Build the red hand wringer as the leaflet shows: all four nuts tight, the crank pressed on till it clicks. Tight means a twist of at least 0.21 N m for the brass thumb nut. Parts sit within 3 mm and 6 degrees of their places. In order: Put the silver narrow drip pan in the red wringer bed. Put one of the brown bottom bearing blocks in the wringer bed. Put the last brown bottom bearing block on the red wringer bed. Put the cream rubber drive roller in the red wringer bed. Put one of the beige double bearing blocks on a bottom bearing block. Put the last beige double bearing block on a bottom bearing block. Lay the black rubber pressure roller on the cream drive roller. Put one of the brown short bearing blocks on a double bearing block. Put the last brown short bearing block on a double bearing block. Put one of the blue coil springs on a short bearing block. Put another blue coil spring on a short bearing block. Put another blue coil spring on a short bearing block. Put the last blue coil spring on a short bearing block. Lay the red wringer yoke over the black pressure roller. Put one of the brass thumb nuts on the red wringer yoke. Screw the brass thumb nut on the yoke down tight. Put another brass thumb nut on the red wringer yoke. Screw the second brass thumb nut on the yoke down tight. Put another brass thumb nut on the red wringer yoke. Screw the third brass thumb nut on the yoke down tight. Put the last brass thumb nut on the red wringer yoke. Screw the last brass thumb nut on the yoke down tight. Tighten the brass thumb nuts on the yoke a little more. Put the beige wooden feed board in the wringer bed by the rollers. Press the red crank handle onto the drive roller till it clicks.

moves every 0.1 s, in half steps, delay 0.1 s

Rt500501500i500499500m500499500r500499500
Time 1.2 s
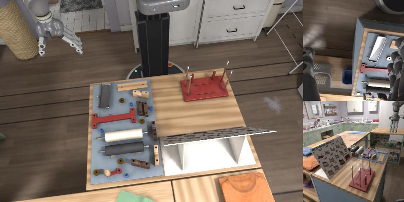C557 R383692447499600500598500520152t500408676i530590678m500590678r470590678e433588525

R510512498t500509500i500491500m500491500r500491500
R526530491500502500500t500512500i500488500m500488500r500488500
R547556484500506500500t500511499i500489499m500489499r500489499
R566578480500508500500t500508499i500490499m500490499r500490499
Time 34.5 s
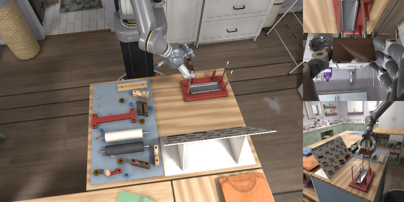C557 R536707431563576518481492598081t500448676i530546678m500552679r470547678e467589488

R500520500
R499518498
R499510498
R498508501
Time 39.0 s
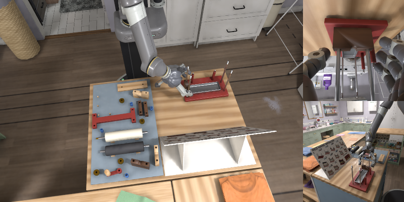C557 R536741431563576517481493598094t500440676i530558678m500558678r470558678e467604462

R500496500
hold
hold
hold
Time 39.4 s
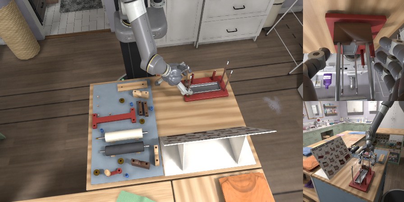C557 R535739431563576518481492598094t500440676i530558678m500558678r470558678e467602464

R502476499t500501500i500499500m500499500
R501448497r500499500
R499426498
R497416497
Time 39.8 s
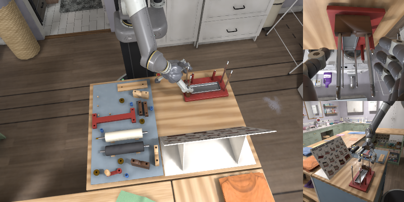C557 R536731431563576518481493598093t500441676i530557678m500557678r470558678e467599468

R495410493498498501500
R495410493496498502500
R492412492496496502500
R490416487496496502500
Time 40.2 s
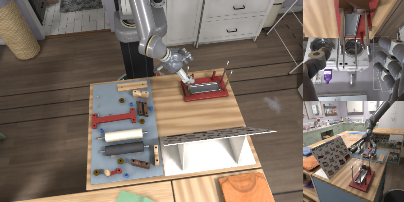C557 R534711430562577516481495598093t500441676i530557678m500557678r470557678e468591484

R483416475491494504500
R476420465487492506500
R466444452482488508500
R456476434477484512500
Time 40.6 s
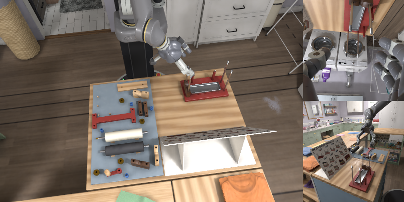C557 R530693424558581512476502597093t500441676i530557678m500557678r470557678e467587495

R445512419471480515500
R436540408467478519500
R432552403466476521500
R431554401465474524500e490518446
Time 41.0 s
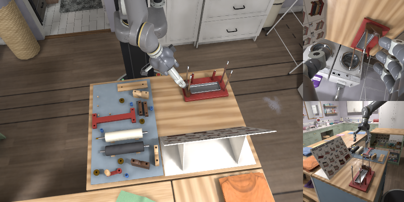C557 R516698405545589502459519589093t500441676i530557678m500557678r470557678e466589490

R431550401465474524500
R432546403467474525500
R430548404468474527500
R430550404469474529500
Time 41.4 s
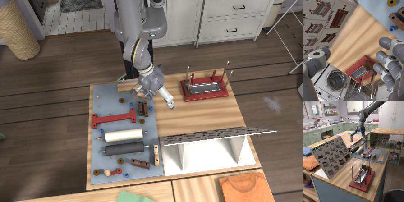C557 R500709384529595487437529572093t500441676i530557678m500557678r470557678e464594478

R432550403470474531500
R432550403470474531500
R432552403472474532500
R432554403473474533500
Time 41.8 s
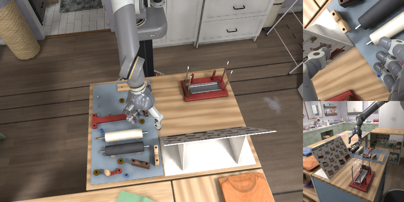C557 R483720362512595472418525551093t500441676i530557678m500557678r470557678e464601466

R434554402476474534500
R441554404478476536500
R456552414481480532500
R481546430484484524500
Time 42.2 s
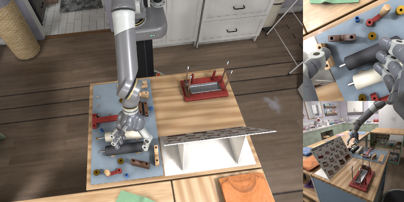C557 R468732341495591458405508531093t500441676i530557678m500557678r470557678e468612452

R512536453489490516500
R538530473494496507500
R549524481e533526486
R545522487e528524488
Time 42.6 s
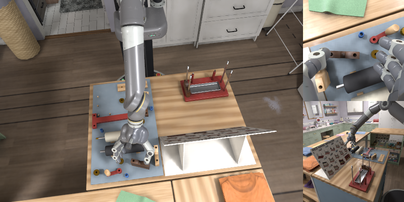C557 R472739331489588453403501524093t500441676i530557678m500557678r470557678e475622444

R525512491498500501500e517514495
R507504497
hold
hold
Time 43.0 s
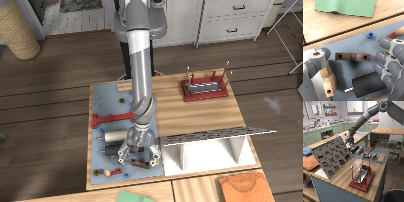C557 R476741329489587453403500524093t500441676i530557678m500557678r470557678e478625443

R500518504
R496534506500498500500
R495534504
R497522503
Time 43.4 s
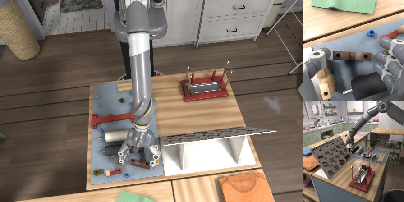C557 R476746330489587452403500523093t500441676i530557678m500557678r470557678e479626442

R501514502
R502508499
R500504500
hold
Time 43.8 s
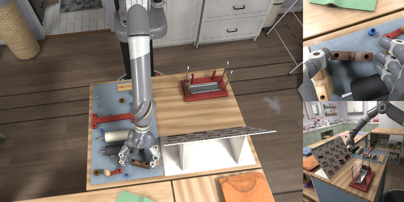C557 R476749330489587452403500523093t500441676i530557678m500557678r470557678e479628441

R498500501
hold
R500500500
R500500500
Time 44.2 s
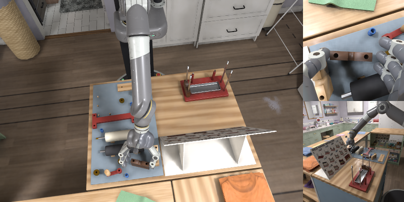C557 R475749330489587452403500523093t500441676i530557678m500557678r470557678e479628440

hold
hold
R503500501
hold
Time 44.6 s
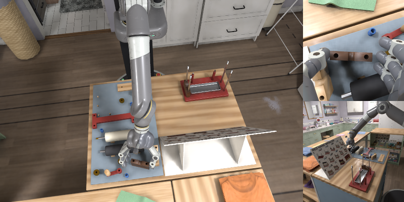C557 R475749330489587452403500523093t500441676i530557678m500557678r470557678e479628440

hold
hold
Rt500504500i500495500m500494500r500495500
hold
Ri500495500m500495500r500495500
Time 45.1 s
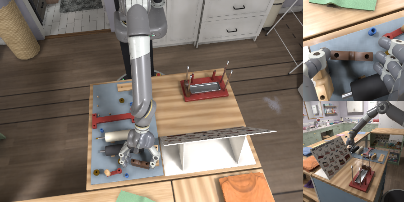C557 R476749330489587452403500523089t500442676i530555678m500554678r470555678e479628441

Rt500503500i500495500m500495500r500495500
Rt500504500r500496500
Rt500504500
Rt500505500i500498500r500498500
Rt500514499i500493500m500492500r500494500
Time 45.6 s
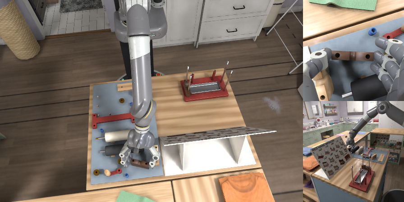C557 R476749330489587452403500523081t500445676i530549678m500550678r470549678e479628441

Rt500523497i500489499m500487499r500489499
Rt500520497i500491499r500491499
Rt500516498i500493499m500484499r500493499
Rt500508499i500498500m500484499r500498500
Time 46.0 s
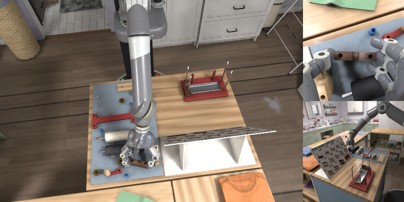C557 R476749330489587452403500523078t500452676i530539677m500554678r470540677e479628441

Rt500505500i500502501m500486500r500501501
Rt500503500i500504501m500487500r500504501
Rt500502500m500488500
Rt500502500i500503500m500489500r500503500
Rt500502500i500503500m500490500r500503500
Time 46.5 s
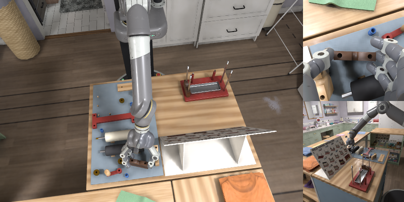C557 R476749330489587452403500523079t500450676i530541678m500553678r470541678e479628441

R502490499t500502500m500491499
R501472502t500502500
R489454505i500501500m500493499
R474444505i500501500r500501500
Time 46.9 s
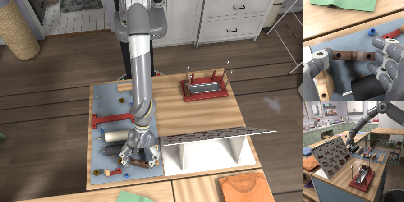C557 R476747330489587452403500523080t500448676i530543678m500551678r470544678e479627442

R466440512502498499500t500503500
R468434522503494501500
R486432539505486502500
R513438555510478502500
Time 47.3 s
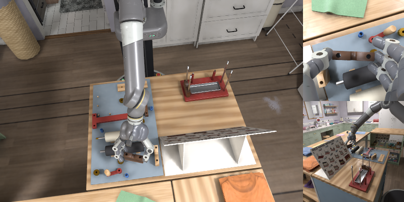C557 R470733333490587453402500521080t500447676i530544678m500551678r470544678e473617448

R544450566512470503500m500494500r500501500e472450547
R572462576513464505500e482456545
R587470580515460504500e492464543
R591474580514458503500e495470539
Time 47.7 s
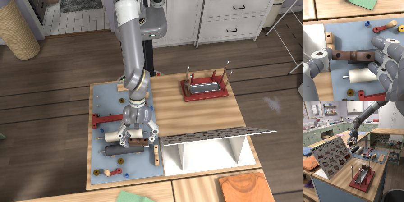C557 R478722348497591458400496499080t500447676i530544678m500551678r470545678e468606459

R594476581514458503500m500493500e496474537
R593476584512456502500
R593476584511456500500
R593478584511456500500
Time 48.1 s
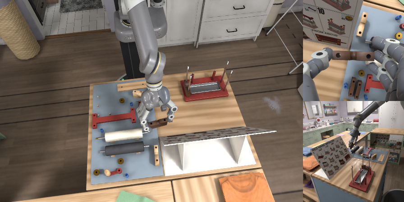C557 R499716365507594466406495467080t500447676i530544678m500551678r470545678e468599468

R592478582510458498500
R592478582507458497500r500499500
R592476582507456495500
R592474582506456493500t500504499
